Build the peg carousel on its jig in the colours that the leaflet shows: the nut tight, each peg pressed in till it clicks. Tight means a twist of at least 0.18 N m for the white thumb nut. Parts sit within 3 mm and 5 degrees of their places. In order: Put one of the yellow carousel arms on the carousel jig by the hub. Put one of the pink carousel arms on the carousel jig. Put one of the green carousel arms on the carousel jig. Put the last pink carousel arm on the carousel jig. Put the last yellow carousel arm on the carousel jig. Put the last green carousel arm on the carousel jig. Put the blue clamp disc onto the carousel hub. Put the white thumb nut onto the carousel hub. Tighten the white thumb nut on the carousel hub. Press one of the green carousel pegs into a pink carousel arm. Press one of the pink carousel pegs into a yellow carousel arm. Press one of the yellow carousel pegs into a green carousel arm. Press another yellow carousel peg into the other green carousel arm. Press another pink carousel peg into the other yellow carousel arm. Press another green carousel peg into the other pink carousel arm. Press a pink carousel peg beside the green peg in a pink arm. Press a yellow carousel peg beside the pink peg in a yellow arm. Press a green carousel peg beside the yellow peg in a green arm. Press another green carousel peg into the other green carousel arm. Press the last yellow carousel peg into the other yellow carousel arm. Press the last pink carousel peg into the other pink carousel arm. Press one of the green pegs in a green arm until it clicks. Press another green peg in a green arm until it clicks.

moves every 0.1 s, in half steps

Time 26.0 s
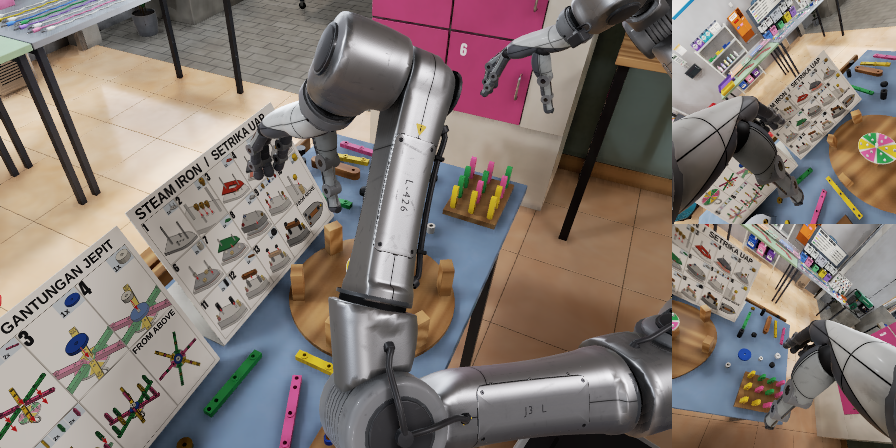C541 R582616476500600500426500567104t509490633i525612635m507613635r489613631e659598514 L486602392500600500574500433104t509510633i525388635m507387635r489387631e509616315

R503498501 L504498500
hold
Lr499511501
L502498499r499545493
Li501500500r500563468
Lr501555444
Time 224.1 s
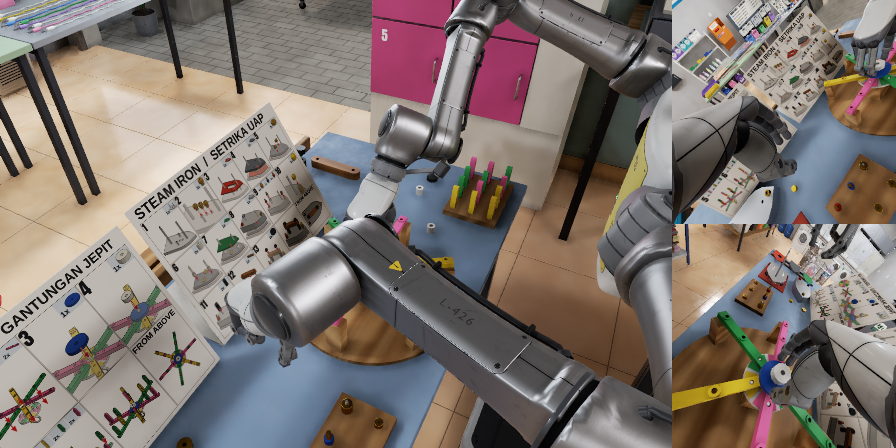C541 R512668426500600501442501418045t514520634i525581636m507581635r489543571e573577510 L477638353500600500561500421032t515473634i525425635m507425635r489456571e565590285

R500496500498450501500e490554520
R503498501500440500500e479616538
R503498503500426500500e474628523
R503496501499418498500e471610488
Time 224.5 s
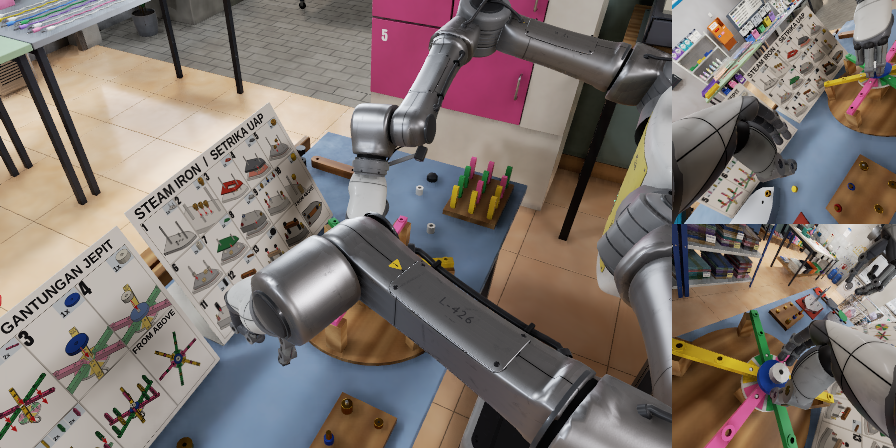C541 R512668427499600501480500402045t514520634i525581636m507581635r489543571e570595516 L477638354500600500561500421032t515473634i525425635m507425635r489456571e565590285

R505498496499418498500e468586458
R505498496499430498500e471558448
R504496499502448499500
R503498501502470499500
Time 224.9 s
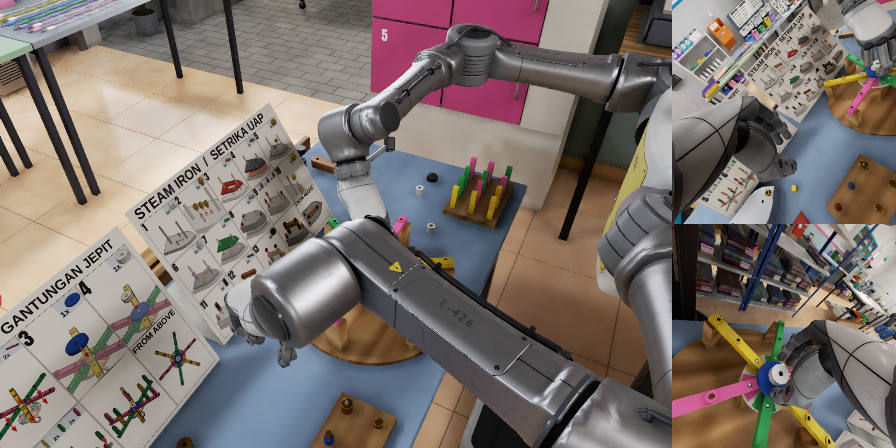C541 R512667426499600499534499406045t514520634i525581636m507581635r489543571e565608508 L477638353500600500561500421032t515473634i525425635m507425635r489456571e565590285

hold
hold
hold
Ri500498500m500499500
Rt501504500i500494500m500495500
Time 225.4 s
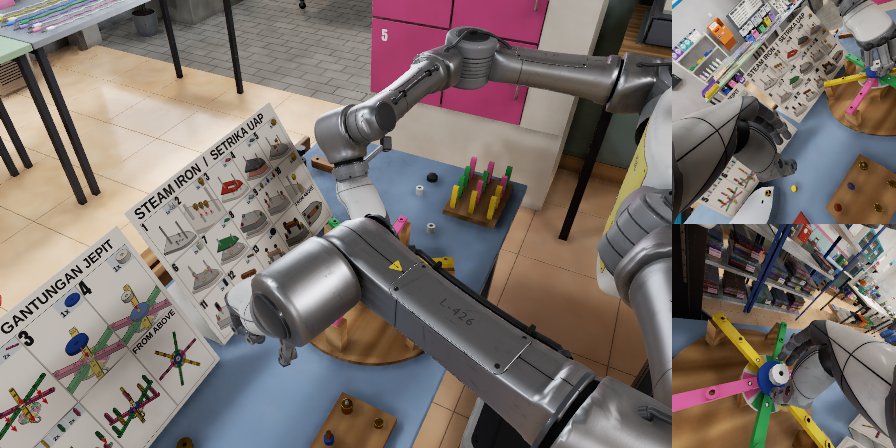C541 R512667426500600500536500407044t514520634i525581636m507581635r489543571e564609506 L477638353500600500561500421032t515473634i525425635m507425635r489456571e565590285

Ri500494500
Rt501504500i500493499m500495500
Rt501504500i500493499m500495500
Ri500494500m500495500
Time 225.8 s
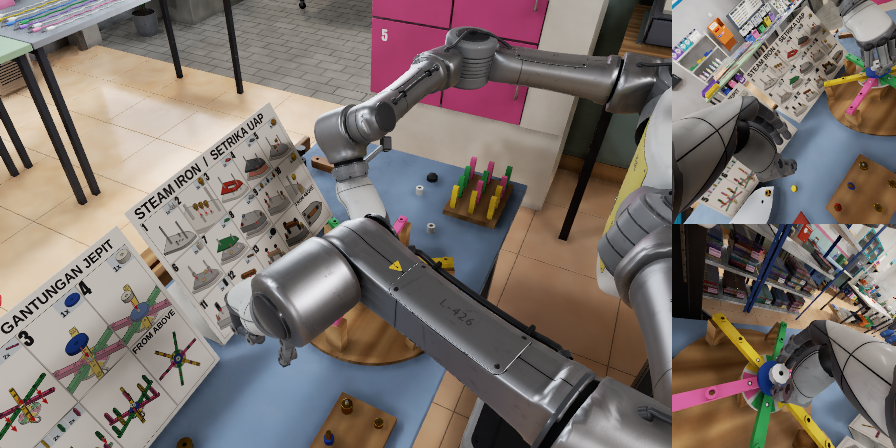C541 R512667426500600500536500407032t514525634i525572635m507575635r489543571e564609506 L477638353500600500561500421032t515473634i525425635m507425635r489456571e565590285

Rt501503500m500495500
Rt501503500i500496500m500495500
Rt501504500i500500499m500495500
Rt500499500i500501500m500495500
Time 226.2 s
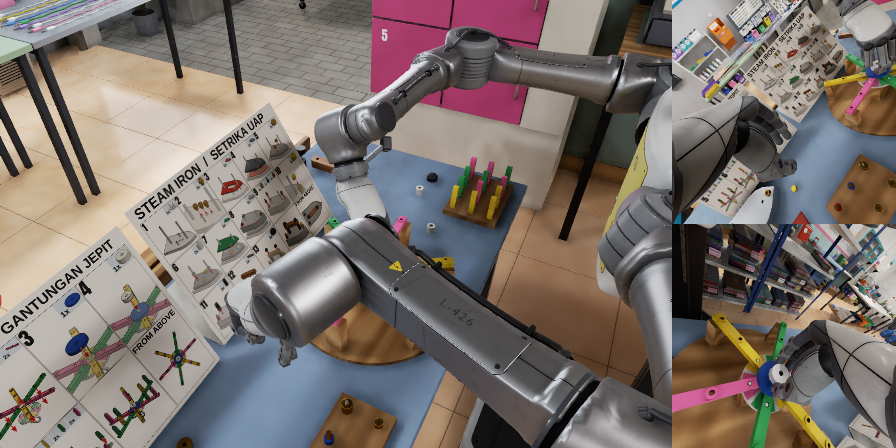C541 R512667426500600500536500407025t515527634i526569636m507569636r489543571e564609506 L477638353500600500561500421032t515473634i525425635m507425635r489456571e565590285

Rm500495500
R504498501500510500500t500504500i500497500m500498499
R504498501500524500500t501509499i499495499m500497498r500500498
R503498501500538500500t501512497i499494498m500496497r500500497
